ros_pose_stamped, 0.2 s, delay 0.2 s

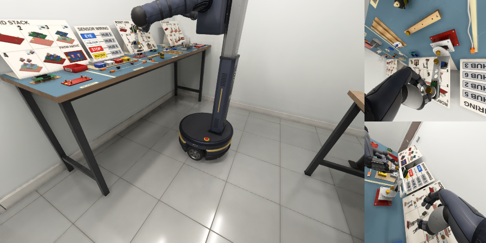R 701 -101 1093, 14 21 -97, 55 80 26, 33, tips 15 23 124, 24 71 125, 6 71 125, -10 40 66, -22 39 59. L 630 110 1073, 100 -1 0, 0 71 70, 4, tips 18 -33 124, 16 -61 125, 7 -44 64, -9 -41 57, -21 -41 52. Base. Camera -370 1203 1127, 39 -73 -55, -88 -48 2
right_pose: {position: {x: 0.7014, y: -0.1011, z: 1.0925}, orientation: {x: 0.293, y: 0.947, z: 0.123, w: 0.037}}
right_gripper: {position: 0.0327}
right_thumb: {thumb_x: 0.0150, thumb_y: 0.0232, thumb_z: 0.1241}
right_index: {index_x: 0.0237, index_y: 0.0712, index_z: 0.1253}
right_middle: {middle_x: 0.0064, middle_y: 0.0707, middle_z: 0.1253}
right_ring: {ring_x: -0.0099, ring_y: 0.0405, ring_z: 0.0661}
right_little: {little_x: -0.0215, little_y: 0.0389, little_z: 0.0594}
left_pose: {position: {x: 0.6296, y: 0.1097, z: 1.0733}, orientation: {x: 0.269, y: 0.653, z: 0.266, w: 0.656}}
left_gripper: {position: 0.0041}
left_thumb: {thumb_x: 0.0181, thumb_y: -0.0333, thumb_z: 0.1238}
left_index: {index_x: 0.0155, index_y: -0.0610, index_z: 0.1246}
left_middle: {middle_x: 0.0068, middle_y: -0.0439, middle_z: 0.0640}
left_ring: {ring_x: -0.0094, ring_y: -0.0411, ring_z: 0.0572}
left_little: {little_x: -0.0215, little_y: -0.0411, little_z: 0.0516}
base: {forward: 0.0000, left: 0.0000, turn_left: 0.000}

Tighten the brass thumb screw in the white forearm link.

right_pose: {position: {x: 0.7018, y: -0.1010, z: 1.0923}, orientation: {x: 0.293, y: 0.947, z: 0.123, w: 0.037}}
right_gripper: {position: 0.0329}
right_thumb: {thumb_x: 0.0151, thumb_y: 0.0230, thumb_z: 0.1241}
right_index: {index_x: 0.0237, index_y: 0.0714, index_z: 0.1253}
right_middle: {middle_x: 0.0065, middle_y: 0.0708, middle_z: 0.1258}
right_ring: {ring_x: -0.0099, ring_y: 0.0405, ring_z: 0.0665}
right_little: {little_x: -0.0211, little_y: 0.0396, little_z: 0.0594}
left_pose: {position: {x: 0.6292, y: 0.1112, z: 1.0696}, orientation: {x: 0.336, y: 0.625, z: 0.333, w: 0.620}}
left_gripper: {position: 0.0000}
left_thumb: {thumb_x: 0.0147, thumb_y: -0.0506, thumb_z: 0.1172}
left_index: {index_x: 0.0185, index_y: -0.0430, index_z: 0.1176}
left_middle: {middle_x: 0.0067, middle_y: -0.0444, middle_z: 0.0633}
left_ring: {ring_x: -0.0101, ring_y: -0.0426, ring_z: 0.0558}
left_little: {little_x: -0.0212, little_y: -0.0411, little_z: 0.0517}
base: {forward: 0.0001, left: 0.0000, turn_left: 0.000}
